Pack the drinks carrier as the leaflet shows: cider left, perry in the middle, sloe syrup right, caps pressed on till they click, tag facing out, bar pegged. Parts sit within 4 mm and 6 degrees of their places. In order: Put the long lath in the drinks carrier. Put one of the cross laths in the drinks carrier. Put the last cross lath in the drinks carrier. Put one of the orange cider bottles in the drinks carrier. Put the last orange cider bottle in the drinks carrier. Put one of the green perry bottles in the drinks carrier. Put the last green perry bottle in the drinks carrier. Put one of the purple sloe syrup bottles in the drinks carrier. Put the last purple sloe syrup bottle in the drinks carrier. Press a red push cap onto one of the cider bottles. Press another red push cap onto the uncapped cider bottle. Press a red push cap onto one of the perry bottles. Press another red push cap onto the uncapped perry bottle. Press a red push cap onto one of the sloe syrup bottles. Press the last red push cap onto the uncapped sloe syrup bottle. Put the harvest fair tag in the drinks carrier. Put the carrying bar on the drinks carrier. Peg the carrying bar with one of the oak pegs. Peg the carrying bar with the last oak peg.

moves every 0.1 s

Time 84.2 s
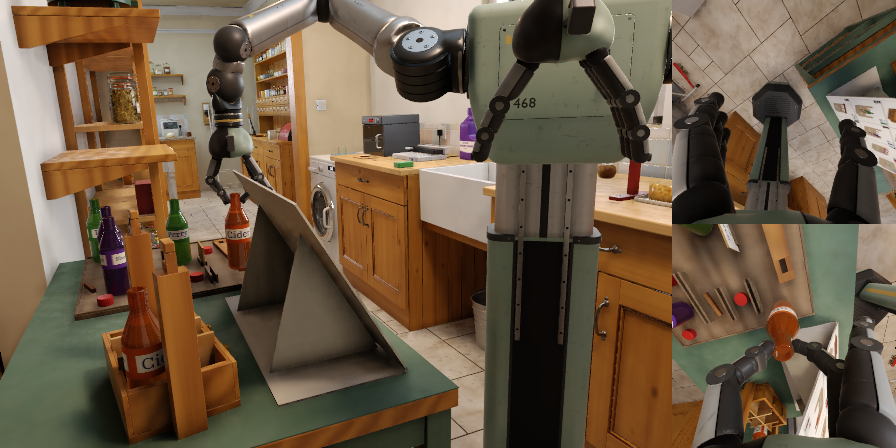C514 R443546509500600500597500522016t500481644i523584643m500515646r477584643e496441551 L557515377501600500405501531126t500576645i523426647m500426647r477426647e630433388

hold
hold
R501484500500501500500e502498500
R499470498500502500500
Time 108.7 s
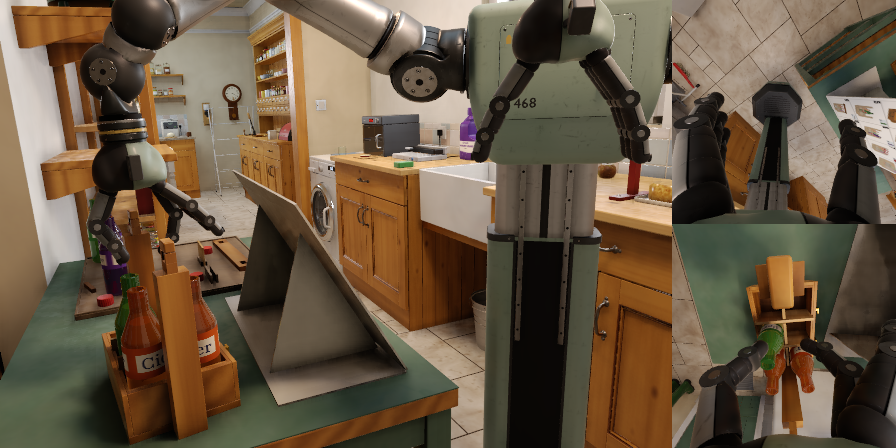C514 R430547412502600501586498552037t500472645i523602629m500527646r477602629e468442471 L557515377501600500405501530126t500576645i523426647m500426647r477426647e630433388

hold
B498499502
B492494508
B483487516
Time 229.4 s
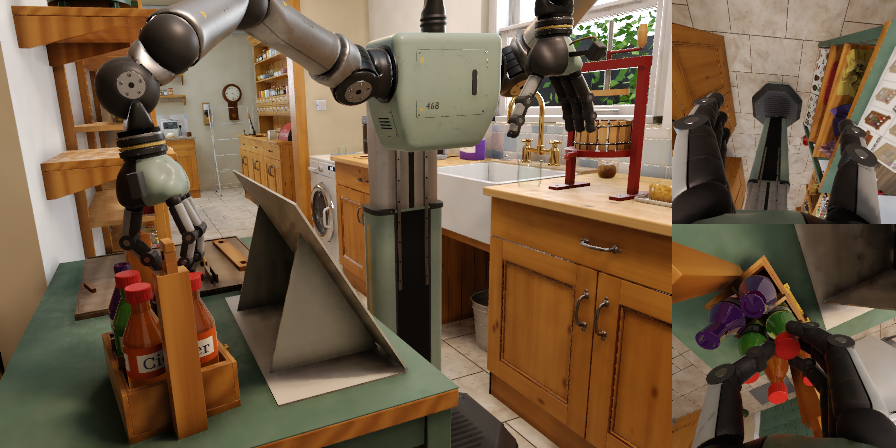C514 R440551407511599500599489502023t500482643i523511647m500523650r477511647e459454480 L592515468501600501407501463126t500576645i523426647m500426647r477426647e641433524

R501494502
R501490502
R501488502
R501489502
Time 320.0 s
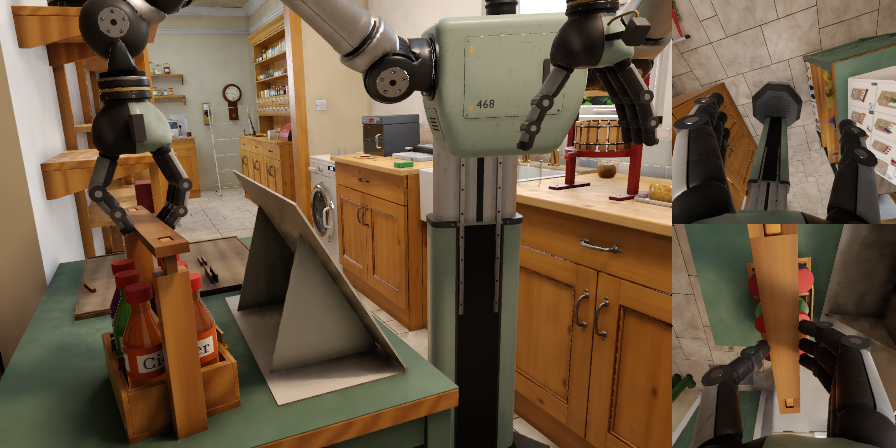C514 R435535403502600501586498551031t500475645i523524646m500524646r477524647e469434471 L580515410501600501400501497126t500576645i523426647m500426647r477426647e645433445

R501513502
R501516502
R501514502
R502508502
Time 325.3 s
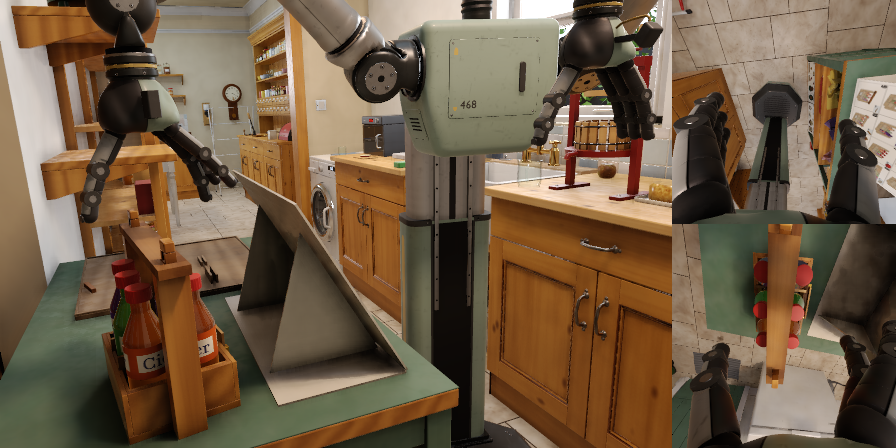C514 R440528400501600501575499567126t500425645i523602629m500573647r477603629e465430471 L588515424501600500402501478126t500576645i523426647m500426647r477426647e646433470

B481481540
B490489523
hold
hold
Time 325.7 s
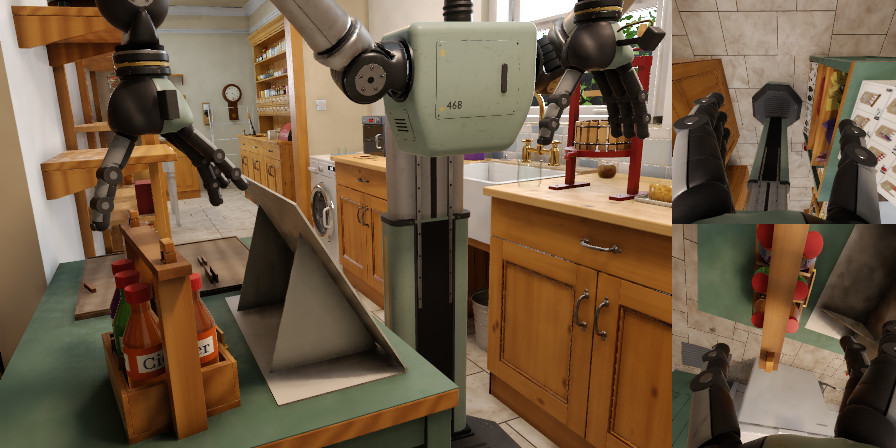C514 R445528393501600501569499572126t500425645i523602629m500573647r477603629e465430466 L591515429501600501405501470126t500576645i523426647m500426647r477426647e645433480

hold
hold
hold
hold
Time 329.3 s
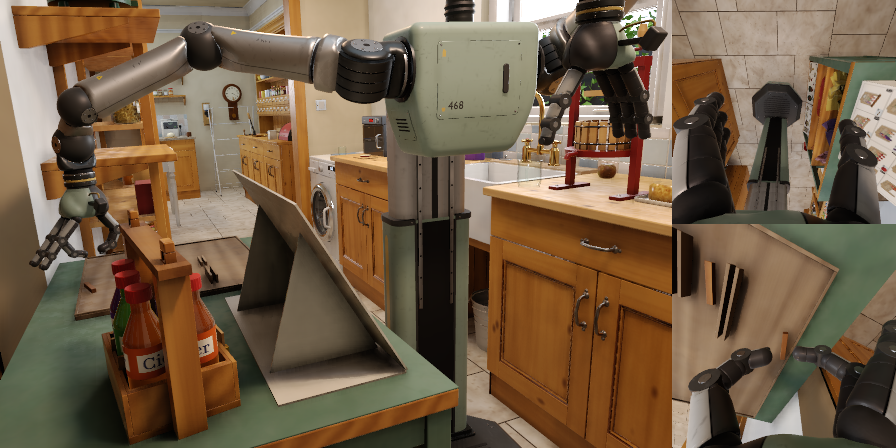C514 R366573496500600500435500424020t500479629i523603629m500517630r477602630e429468525 L591515429501600501404501470126t500576645i523426647m500426647r477426647e645433480

R486525514500513501500
R495522506500507501500
R500513502
hold
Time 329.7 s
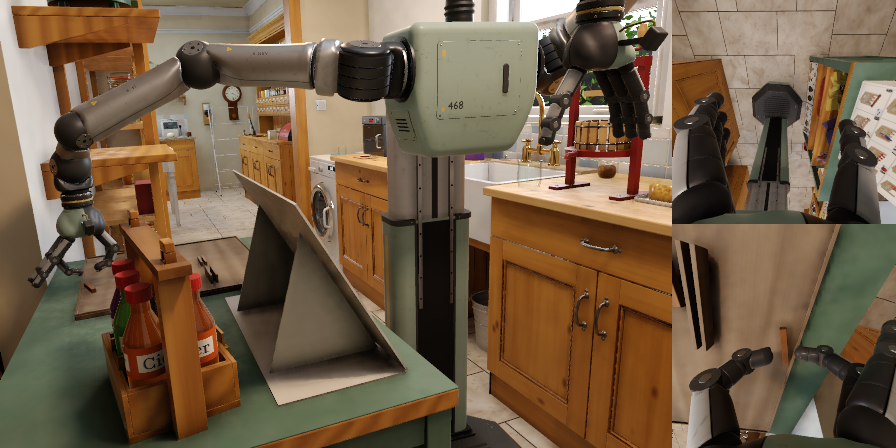C514 R362583500500600500425500434022t500479629i523602629m500519630r477601631e428477522 L591515429501600501404501470126t500576645i523426647m500426647r477426647e645433480

hold
hold
hold
hold
R501500501
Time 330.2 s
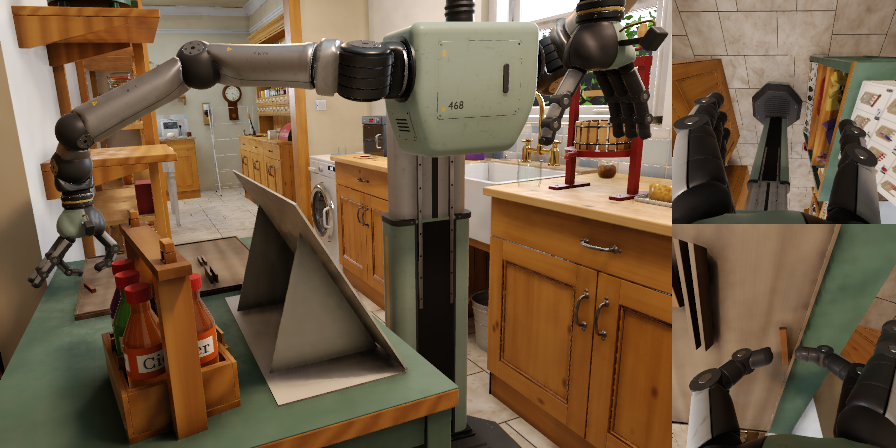C514 R362583500500600500425500434022t500479629i523602629m500519630r477601631e428477522 L591515429501600501404501470126t500576645i523426647m500426647r477426647e645433480

R502501501
hold
hold
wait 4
R500502501
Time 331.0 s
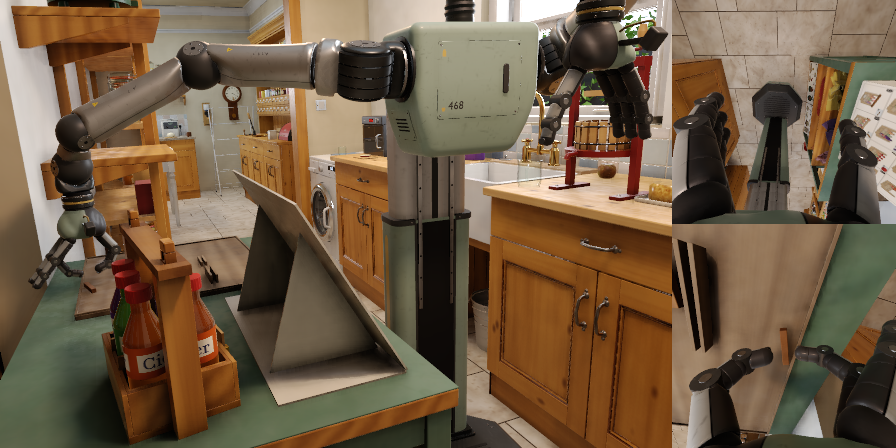C514 R362583500500600500425500434022t500479629i523602629m500519630r477601631e428477522 L591515429501600501404501470126t500576645i523426647m500426647r477426647e645433480

R500506501
R501510501
R500512502500501500500
R500513501
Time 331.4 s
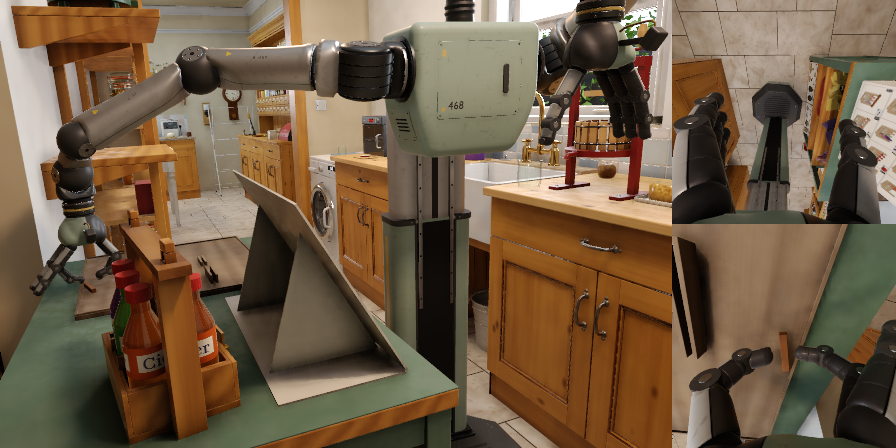C514 R362588500500600500425500434022t500479629i523602629m500519630r477601631e427480520 L591515429501600501404501470126t500576645i523426647m500426647r477426647e645433480

R501513501
R501510501
R501506501
R501503501
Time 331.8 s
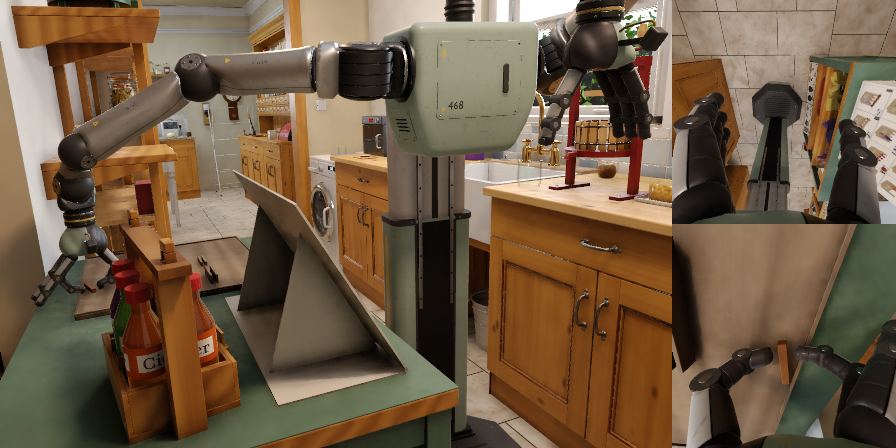C514 R362593500500600500425500434022t500479629i523602629m500519630r477601631e427483519 L591515429501600501404501470126t500576645i523426647m500426647r477426647e645433480

R502502501
R502502502
Rm500500502
hold
R502502501500500499500m500500503
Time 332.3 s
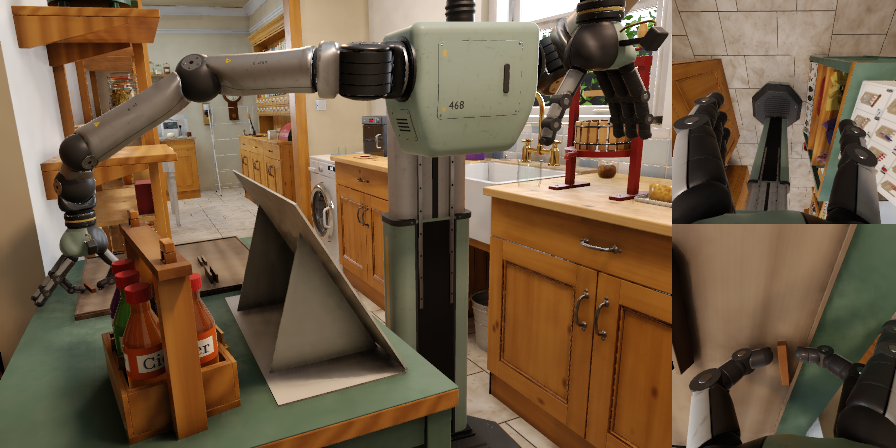C514 R362593500499600500425499434022t500479629i523602629m500519629r477601631e427483519 L591515429501600501404501470126t500576645i523426647m500426647r477426647e645433480

Rm500501503
Rm500501504
R502502502t500502501m500500503
R502501502t500505501m500497502
R502500502t500505500m500496501
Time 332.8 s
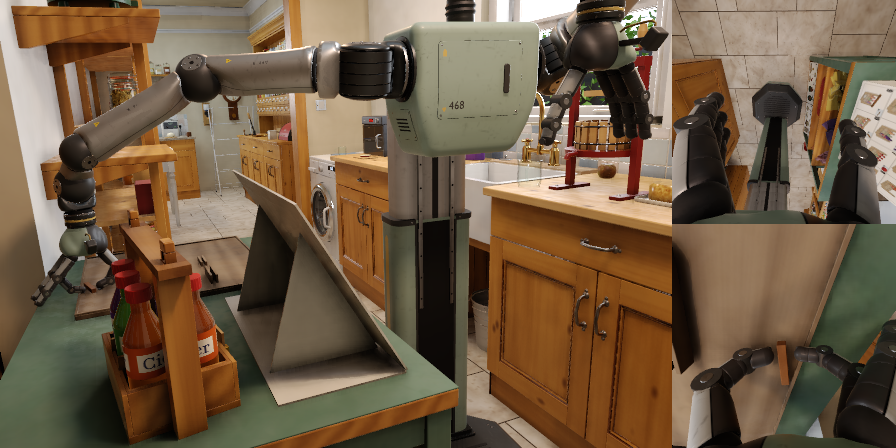C514 R362593500500600499425499434019t500481629i523602629m500518630r477601631e427484519 L591515429501600501404501470126t500576645i523426647m500426647r477426647e645433480

Rt500504500m500496501
Rt500504500m500496501
Rm500496501
Rt500503500m500496501
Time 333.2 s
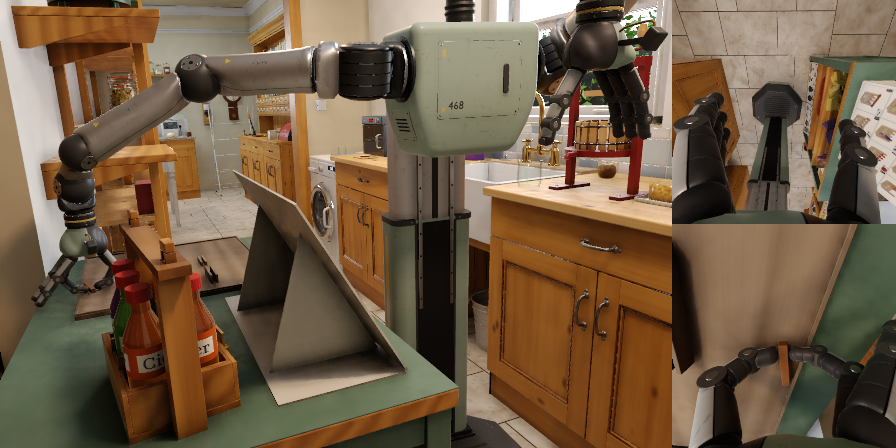C514 R362593500500600500425500434010t500485629i523602629m500513630r477601631e427483519 L591515429501600501404501470126t500576645i523426647m500426647r477426647e645433480

Rt500500499m500499500r500501499
R501499501t500502498i500496504m500496498r500499501
Ri500494505r500496504
Rt500503498i500494505m500496498r500494505
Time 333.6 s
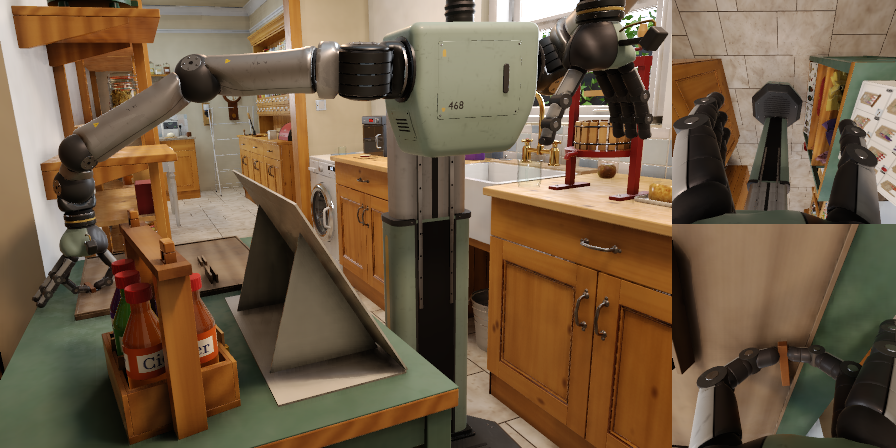C514 R362593500500600500425500434007t500486629i523600632m500511630r477599632e427484519 L591515429501600501404501470126t500576645i523426647m500426647r477426647e645433480

Ri500494505r500494505
Ri500494505r500495504
Ri500493505m500496498r500496503
Ri500497502
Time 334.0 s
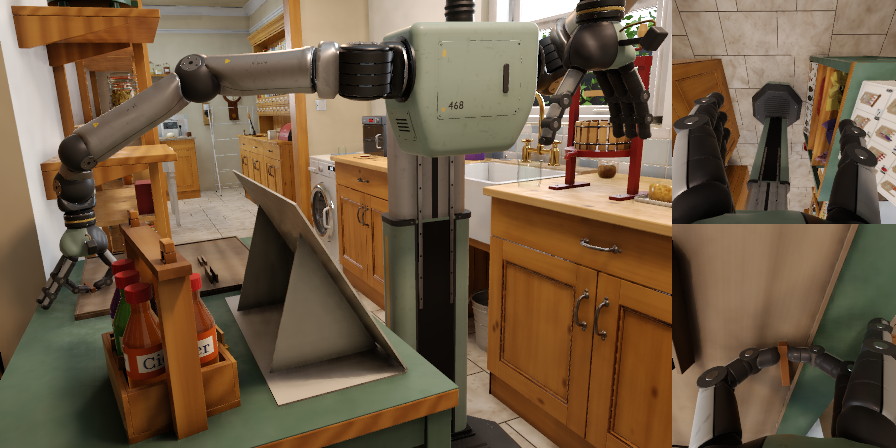C514 R362593500500600500425500434006t500487628i523592638m500511630r477593637e427483519 L591515429501600501404501470126t500576645i523426647m500426647r477426647e645433480

hold
R501497501i500498501
R501495501
R501494501i500496502
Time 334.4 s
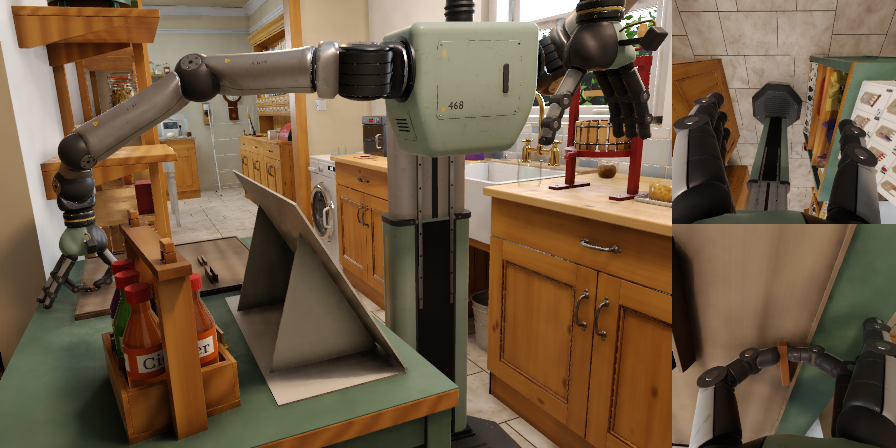C514 R362592500500600500425500434006t500487628i523589639m500511630r477592638e427483519 L591515429501600501404501470126t500576645i523426647m500426647r477426647e645433480

R502493501i500496502
R502491501
R501490502t500502499i500496502
R501490501
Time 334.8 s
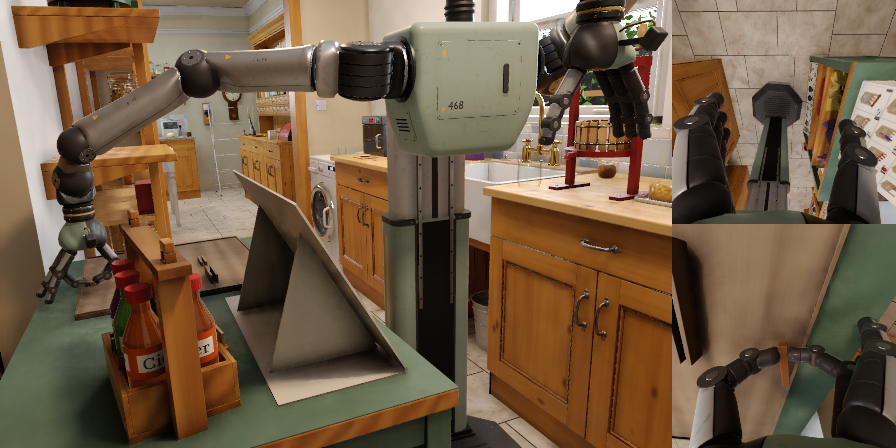C514 R362589500500600500425500434006t500487628i523585641m500511630r477592638e427481520 L591515429501600501404501470126t500576645i523426647m500426647r477426647e645433480

R501490501
R501491501
R501492501
hold
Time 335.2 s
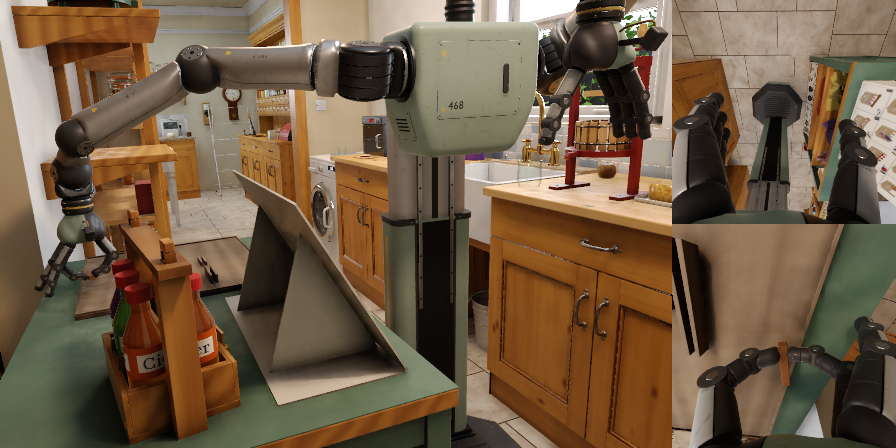C514 R362586500500600500425500434006t500487628i523583643m500511630r477592638e428479521 L591515429501600501404501470126t500576645i523426647m500426647r477426647e645433480

R501498501
hold
hold
R501504501
R501509501
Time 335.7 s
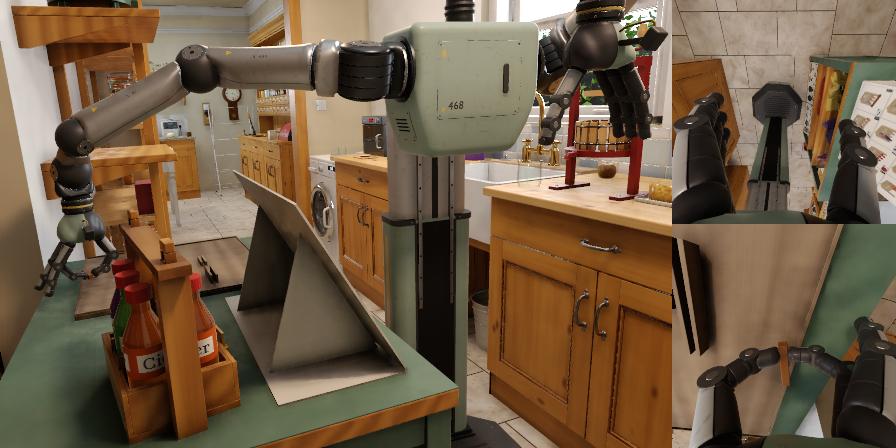C514 R362586500500600500425500434006t500487628i523583643m500511630r477592638e428479521 L591515429501600501404501470126t500576645i523426647m500426647r477426647e645433480

R500511501
R500510501
R501506501
hold
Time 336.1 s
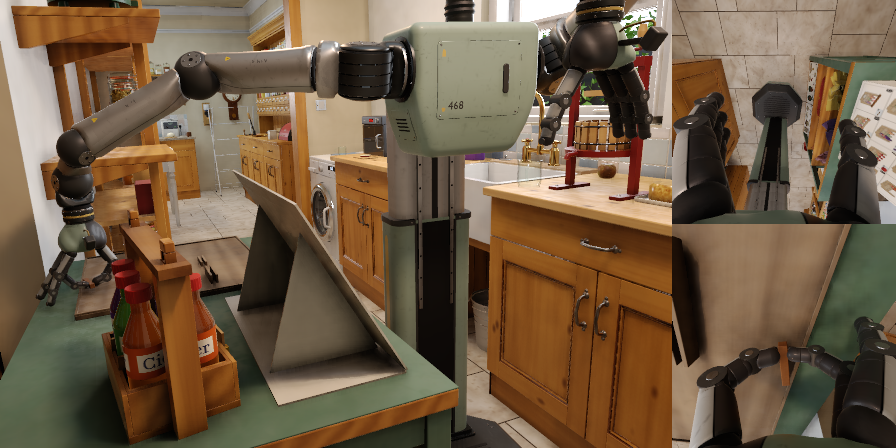C514 R362591500501600500425500434006t500487628i523583643m500511630r477592638e427482519 L591515429501600501404501470126t500576645i523426647m500426647r477426647e645433480

hold
hold
hold
Rt500502500
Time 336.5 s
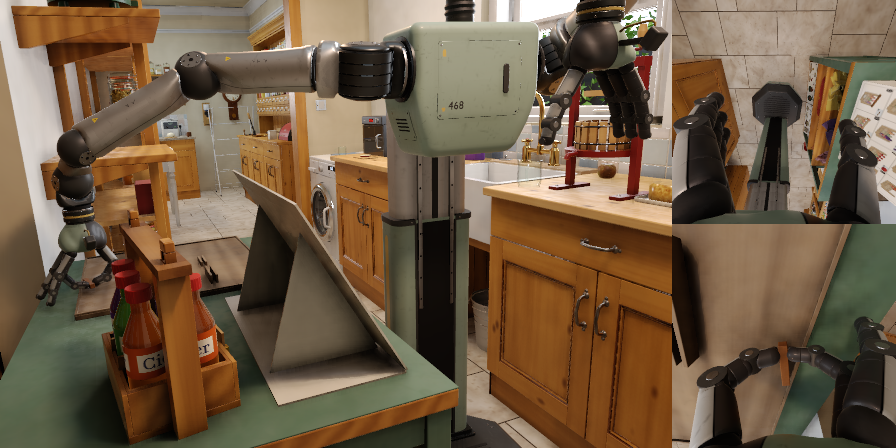C514 R362591500500600500425500434006t500487628i523583643m500511630r477592638e427482519 L591515429501600501404501470126t500576645i523426647m500426647r477426647e645433480

Rt500501500m500499500
Rt500499500m500501500
hold
Rt500499500m500501500
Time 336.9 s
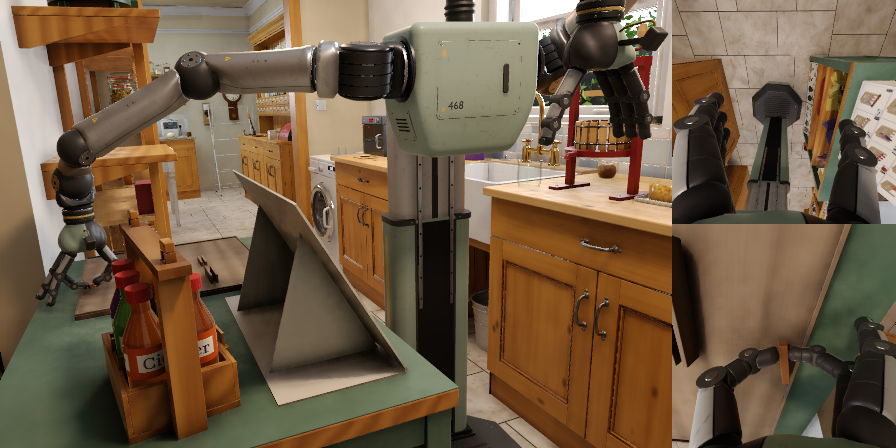C514 R362591500500600500425500434008t500486629i523583643m500512630r477592638e427482519 L591515429501600501404501470126t500576645i523426647m500426647r477426647e645433480

Rt500498500m500501500
Rt500496500m500503500
Rt500494500i500506496m500506500r500503497
Ri500512493r500506495
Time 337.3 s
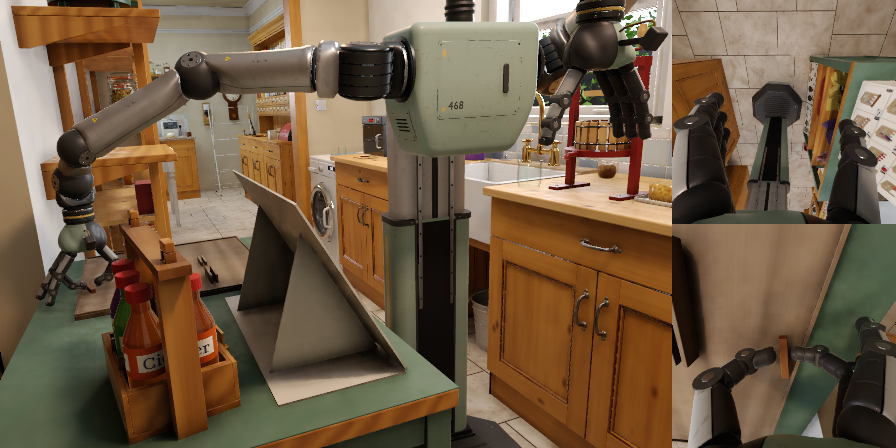C514 R362591500500600500425500434016t500482629i523586641m500516630r477593637e427482519 L591515429501600501404501470126t500576645i523426647m500426647r477426647e645433480

Ri500513492r500507494
Ri500511492m500502500r500508494
Ri500508493
Ri500506495r500504497
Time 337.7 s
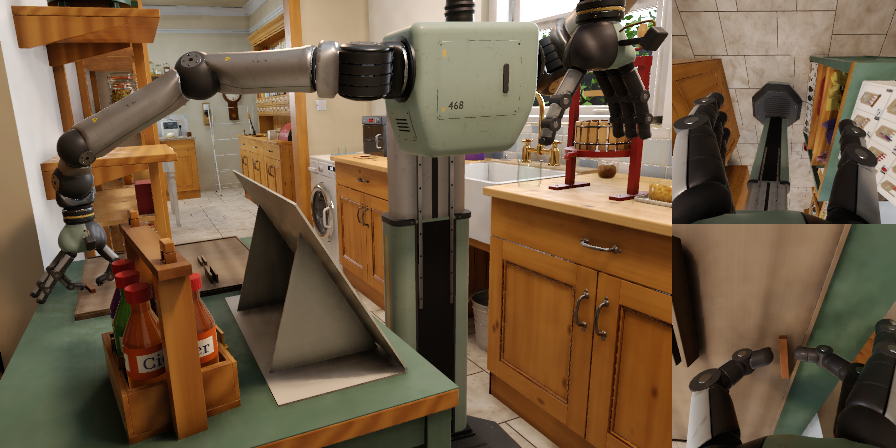C514 R362591500500600500425500434021t500479628i523599632m500519630r477601630e427482519 L591515429501600501404501470126t500576645i523426647m500426647r477426647e645433480

hold
hold
R501490502
R500481503
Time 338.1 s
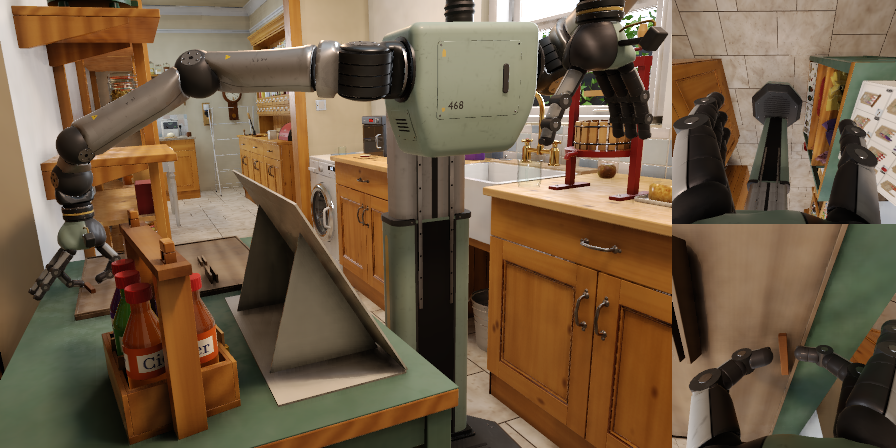C514 R361588500500600500425500434022t500479629i523602630m500519630r477602629e427481520 L591515429501600501404501470126t500576645i523426647m500426647r477426647e645433480

R500478504
R501481503
R501488502
hold
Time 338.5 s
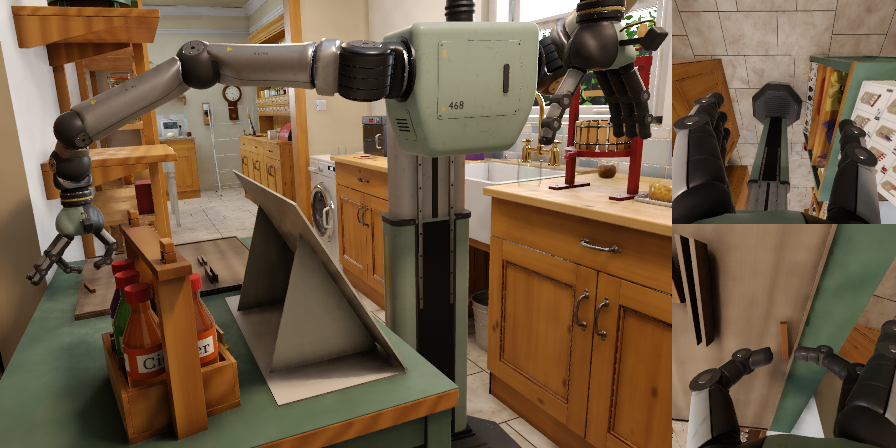C514 R361582501500600500425500434022t500479629i523602630m500519630r477602630e428477521 L591515429501600501404501470126t500576645i523426647m500426647r477426647e645433480

hold
hold
hold
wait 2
R502503500500501500500
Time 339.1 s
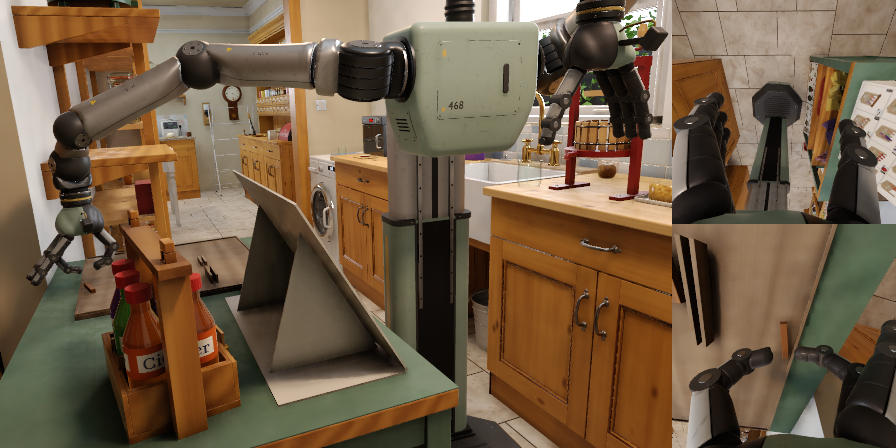C514 R361582501500600500425500434022t500479629i523602630m500519630r477602630e428477521 L591515429501600501404501470126t500576645i523426647m500426647r477426647e645433480

R503507498
R504512497500501500500
R503515498500501501500
R502516499500501501500
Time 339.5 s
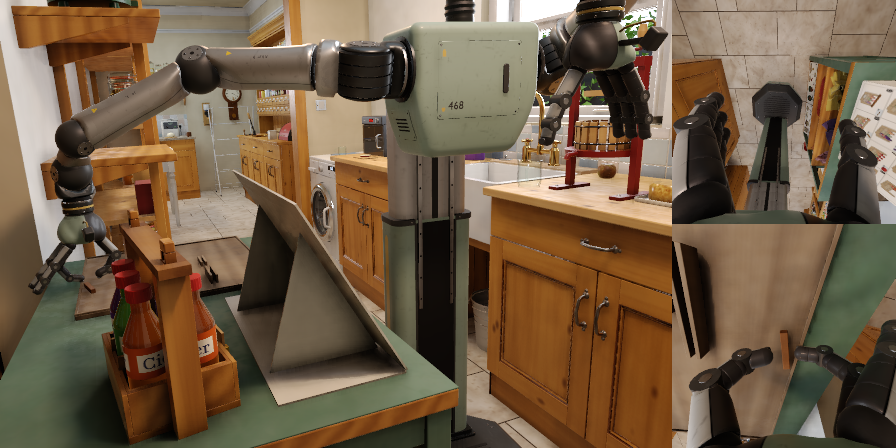C514 R362587499500600500423500436022t500479629i523602630m500519630r477602630e427480521 L591515429501600501404501470126t500576645i523426647m500426647r477426647e645433480

R502514500
R501511501
R500507502
R501504501
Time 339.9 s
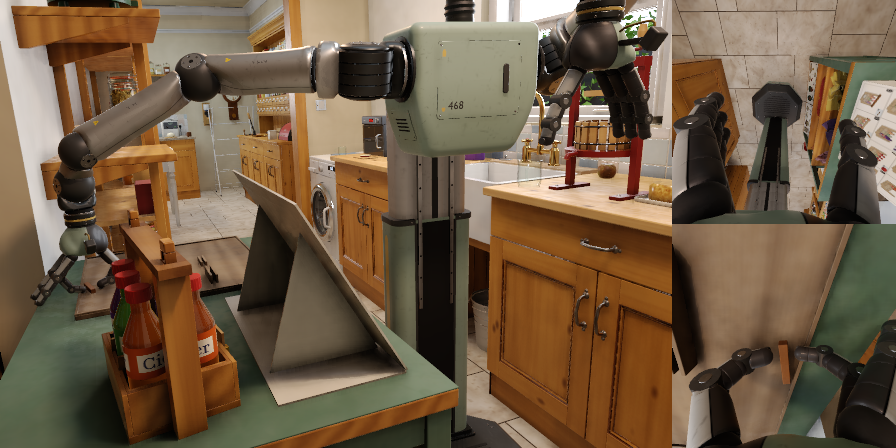C514 R362593499500600500423500436021t500479629i523602630m500519630r477602630e427483519 L591515429501600501404501470126t500576645i523426647m500426647r477426647e645433480

R502503501
hold
Rm500501502
R502501501500500499500m500501503
hold
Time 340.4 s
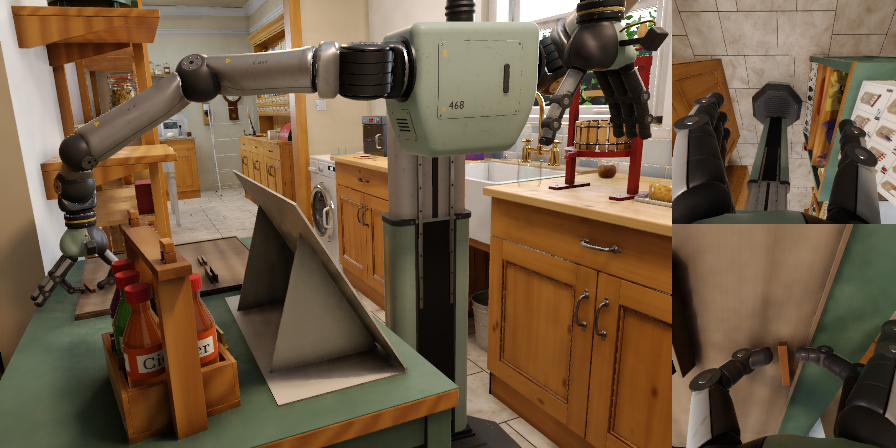C514 R362593499499600500423499436021t500479629i523602630m500518629r477602630e427484519 L591515429501600501404501470126t500576645i523426647m500426647r477426647e645433480

hold
Rt500502500m500501503
R502500501t500505500m500497502
hold
R502500501t500504500m500496501
Rt500503500m500496501
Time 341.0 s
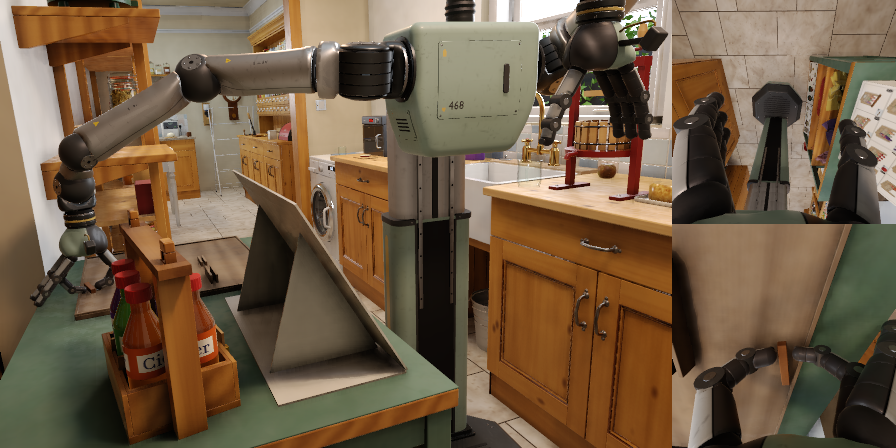C514 R362593499500600500423500436014t500483629i523602630m500515630r477602630e427483519 L591515429501600501404501470126t500576645i523426647m500426647r477426647e645433480

Rt500503500m500496500
Rt500503500m500496501
Rt500503500
Rt500500499m500498499
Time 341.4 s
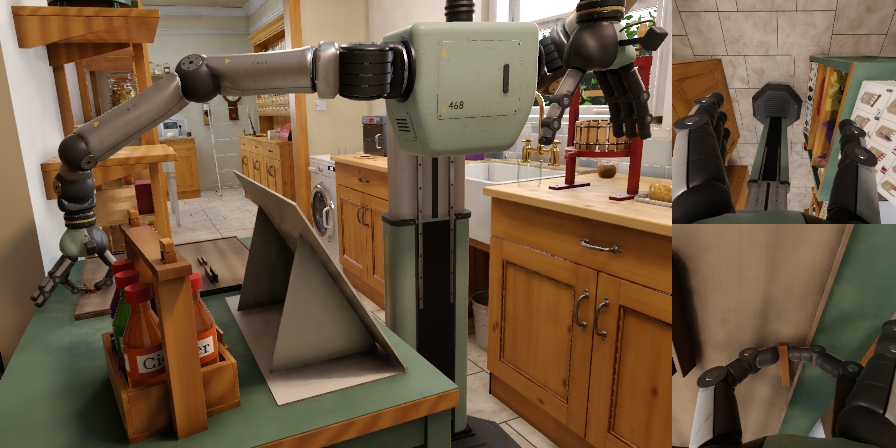C514 R362593499500600500423500436008t500486629i523602630m500511631r477602630e427483519 L591515429501600501404501470126t500576645i523426647m500426647r477426647e645433480

Rt500502498i500495504m500496497r500497503
Ri500494505r500494505
Rt500503498i500494505m500496498r500492506
Rt500503499i500494505m500496499r500494505
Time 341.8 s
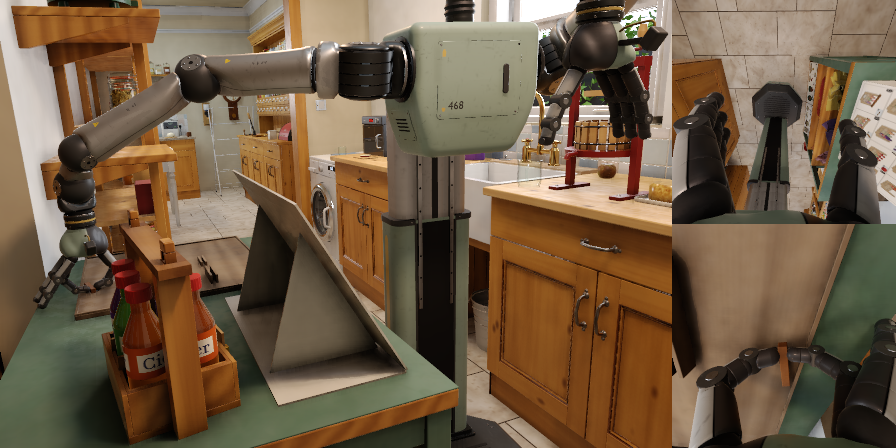C514 R362593499500600500423500436006t500486628i523597634m500511629r477597634e427484519 L591515429501600501404501470126t500576645i523426647m500426647r477426647e645433480

Ri500493505r500494505
Ri500493505r500493505
R501497502r500497502
R501496502i500495503m500495498
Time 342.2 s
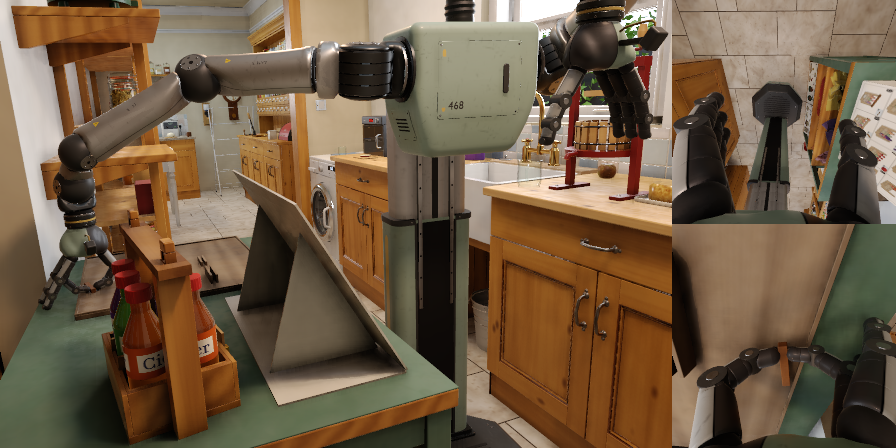C514 R362593499500600500423500436006t500487628i523590639m500511630r477590639e427483519 L591515429501600501404501470126t500576645i523426647m500426647r477426647e645433480

R501494501r500499501
R502492501
R502491501i500497501r500498501
R501490501i500497501r500501499
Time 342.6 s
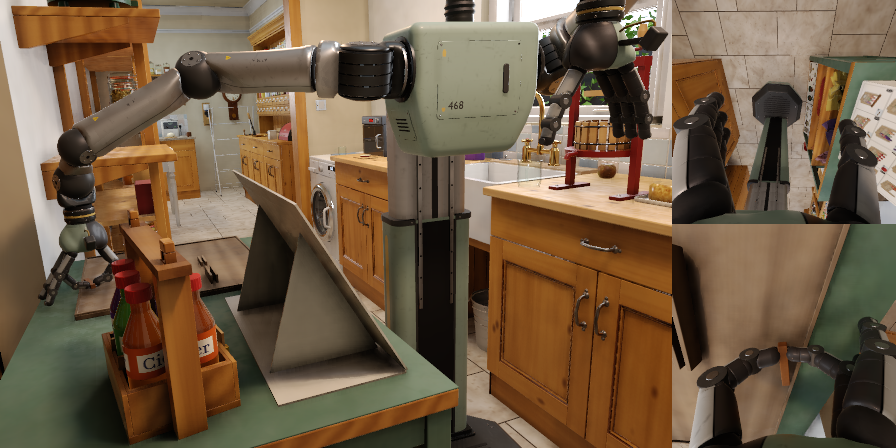C514 R362590499500600500423500436006t500487628i523586641m500510630r477589640e427481520 L591515429501600501404501470126t500576645i523426647m500426647r477426647e645433480

R501490501i500497501
R501490502
R501491501
R501492501
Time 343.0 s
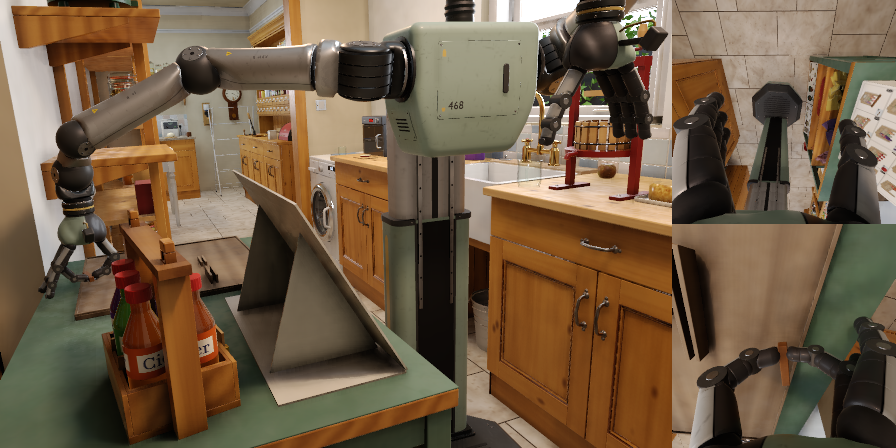C514 R362586499500600500423500436006t500487628i523583642m500510630r477587641e428479521 L591515429501600501404501470126t500576645i523426647m500426647r477426647e645433480

hold
hold
hold
R503496497500495500500
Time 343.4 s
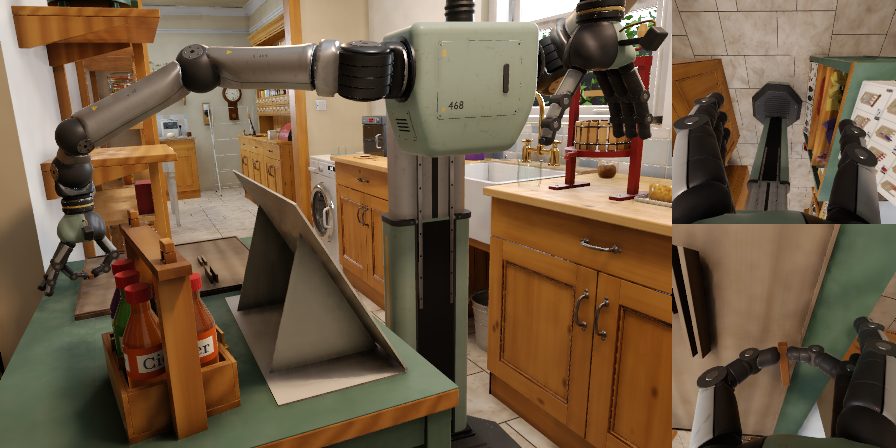C514 R362585499500600500423500436006t500487628i523583643m500510630r477587641e428478521 L591515429501600501404501470126t500576645i523426647m500426647r477426647e645433480

R506492492500490500500
R508490489500486500500
R508489488500483500500
R508489487500482500500
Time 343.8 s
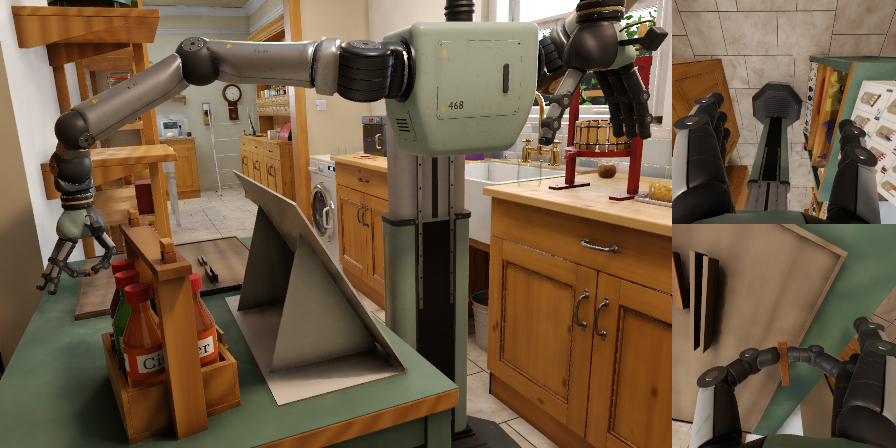C514 R365582494500600500437500422006t500487628i523582643m500510630r477587641e428474521 L591515429501600501404501470126t500576645i523426647m500426647r477426647e645433480

R508489487500482500500
R508489487500482500500
R508489488499482500500
R508490488499482500500
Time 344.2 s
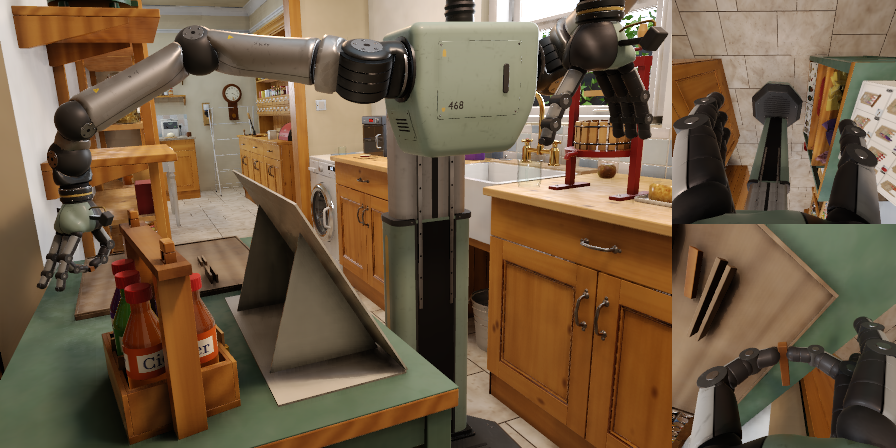C514 R368577488500600500461500408006t500487628i523582643m500510630r477587641e429469520 L591515429501600501404501470126t500576645i523426647m500426647r477426647e645433480

R508490488500482500500
R507490488500481500500
R507490489500481500500
R507490489500482500500
